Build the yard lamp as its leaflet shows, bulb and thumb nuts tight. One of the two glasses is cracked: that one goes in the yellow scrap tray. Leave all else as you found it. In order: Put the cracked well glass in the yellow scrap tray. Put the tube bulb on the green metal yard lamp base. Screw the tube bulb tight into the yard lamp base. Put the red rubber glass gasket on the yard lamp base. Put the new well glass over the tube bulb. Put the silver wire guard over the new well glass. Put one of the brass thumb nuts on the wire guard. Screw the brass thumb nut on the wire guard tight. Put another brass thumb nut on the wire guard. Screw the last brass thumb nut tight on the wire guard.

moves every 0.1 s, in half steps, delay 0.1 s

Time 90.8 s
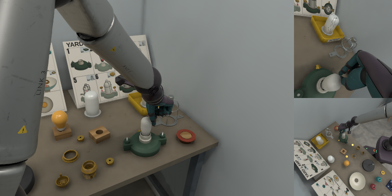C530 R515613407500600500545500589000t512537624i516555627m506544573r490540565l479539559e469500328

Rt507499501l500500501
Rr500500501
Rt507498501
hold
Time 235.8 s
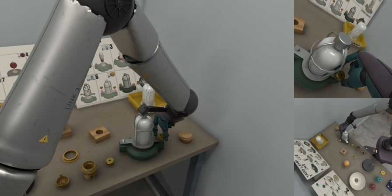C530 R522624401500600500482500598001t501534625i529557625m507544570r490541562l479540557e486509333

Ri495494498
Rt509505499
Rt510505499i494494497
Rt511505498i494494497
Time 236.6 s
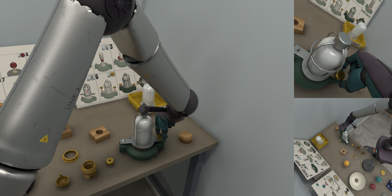C530 R522625402500600500482500598010t510528625i519562626m507544570r490541562l479540557e486509333

Rt504499500i497501500
Rt502496500i499504500
Rt501496500i500505500
Rt497497500i504503500
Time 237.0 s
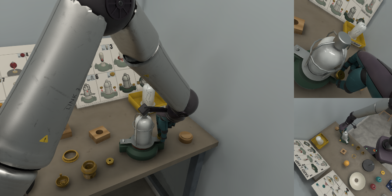C530 R522624401500600500482500598015t514524625i515565626m507544570r490541562l479540557e486509333

Rt490501500i509500500
Rt486505500i514495500
Rt487508500i513493500
Rt494508499i506492499
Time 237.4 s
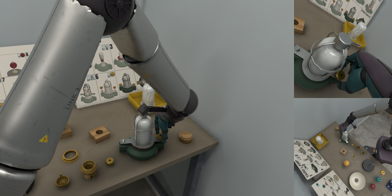C530 R521624402500600500482500598012t501527625i529563626m507544570r490541562l479540557e486509333

Rt502510499i498491498
Rt508511499i494490498
Rt509506500i494492498
Rt508505500
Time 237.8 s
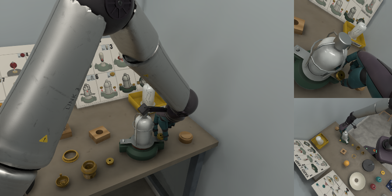C530 R521624402500600500482500598001t502534625i529557625m507544570r490541562l479540557e486509333

Rt508504500i495494498
Rt508504499i495494497
Rt509504498i494494497
Rt510504498i494494497
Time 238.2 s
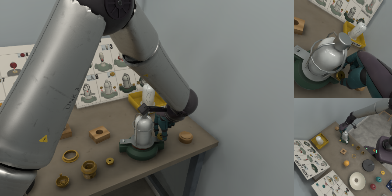C530 R521624402500600500482500598004t505532625i525559626m507544570r490541562l479540557e486509333

Rt510505498i494493497
Rt510506498i495493497
Rt509508498i496492497
Rt504498500i497501500
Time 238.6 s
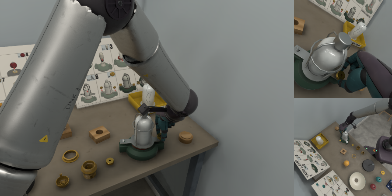C530 R522625402500600500482500598009t513529624i517562625m507544570r490541562l479540557e486509333

Rt502496500i498503500
Rt500493500i499505500
Rt498495500i502504500
Rt492498500i507501500
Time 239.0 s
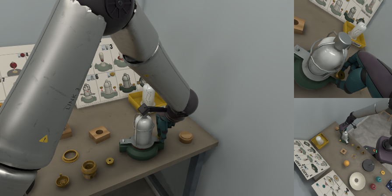C530 R522624401500600500482500598015t515524625i515566626m507544570r490541562l479540557e486509333

Rt487503500i513497500
Rt486507500i514493500
Rt491508500i509492500
Rt498509500i501492499
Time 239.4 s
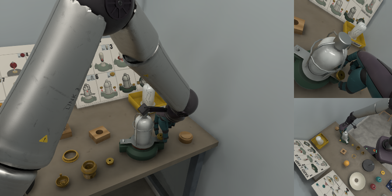C530 R522624401500600500482500598009t499528625i531561626m507544570r490541562l479540557e486509333

Rt505511500i495490498
Rt508511499i493490497
Rt509506500i495493498
hold
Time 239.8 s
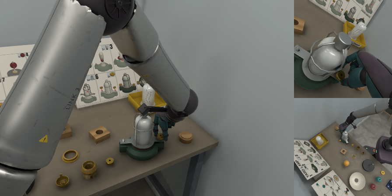C530 R521624401500600500482500598002t501534625i528557626m507544570r490541562l479540557e486509333

Rt509505499i495494497
Rt510505499i494494497
Rt511505498i493494497
Rt512506498i494493497
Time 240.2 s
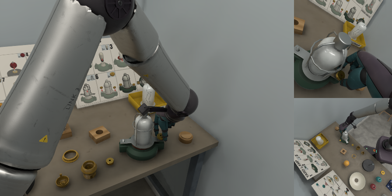C530 R521624402500600500482500598007t505530625i524560626m507544570r490541562l479540557e486509333

Rt511508498i494493497
Rt510509497
Ri497491497
Rt504499500i498502500
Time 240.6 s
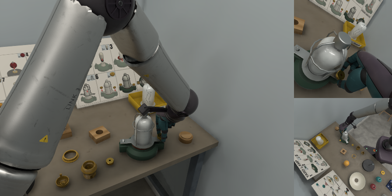C530 R522625402500600500482500598011t513527625i516562626m507544570r490541562l479540557e486509333

Rt502496500i499505500
Rt501496500
Rt496498500i505503500
Rt489501500i510499500
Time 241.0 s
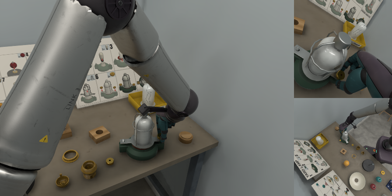C530 R521624401500600500482500598017t514523625i516567626m507544570r490541562l479540557e486509333

Rt485506500i514494500
Rt487507500i512493500
Rt495509500i505492500
Rt504510499i498491498
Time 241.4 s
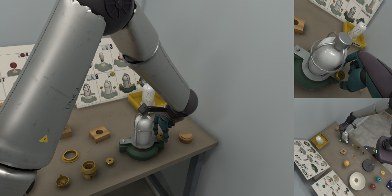C530 R521624402500600500482500598009t498528625i531561626m507544570r490541562l479540557e486509333

Rt509511499i494489497
Rt509506500i494492498
Rt509505500
Rt509504500i495494498
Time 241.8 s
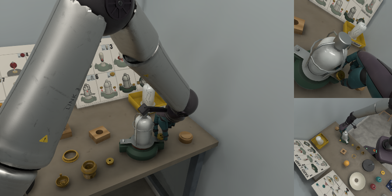C530 R522624402500600500482500598002t502533625i528557626m507544570r490541562l479540557e486509333

R500500497t509505499i494494497
Rt511505499i494494497
Rt511506498i493494497
Rt511507498i494493497
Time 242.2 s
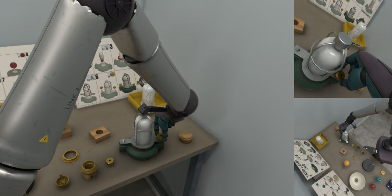C530 R522624402500600500482500598007t507530625i523561626m507544570r490541562l479540557e486509333

Rt511508498i495492497
Ri496491497
Rt504499500i497501500
Rt502496500i498503500
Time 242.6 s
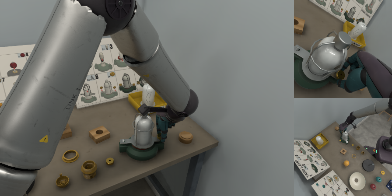C530 R522625401500600500482500598011t514527625i515563626m507544570r490541562l479540557e486509333

Rt501495500i500505500
Rt498496499i503503499
Rt491500500i508501500
Rt486504500i513496500
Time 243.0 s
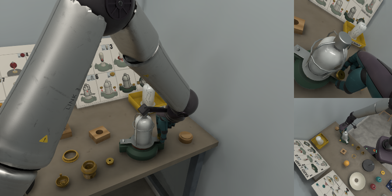C530 R522625401500600500482500598017t514523625i517567625m507544570r490541562l479540557e486509333

Rt486508500i514493500
Rt492508500i508492500
Rt500509499i500491499
Rt507511499i495490498
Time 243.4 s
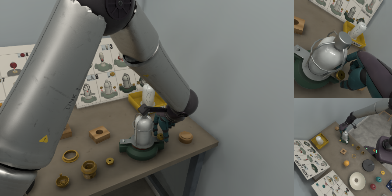C530 R522625401500600500482500598005t499531625i531558626m507544570r490541562l479540557e486509333

Rt509510499i494490497
Rt509505500i495493498
Ri495494498
Rt509504499i494494497
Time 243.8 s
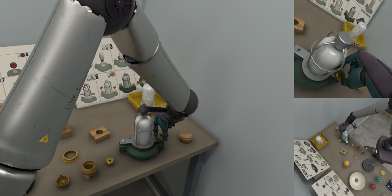C530 R522625401500600500482500598002t502533625i529557626m507544570r490541562l479540557e486509333

Rt510505499i494494497
Rt511505498i493494497
Rt511507498i493493497
Rt511508498i494492497
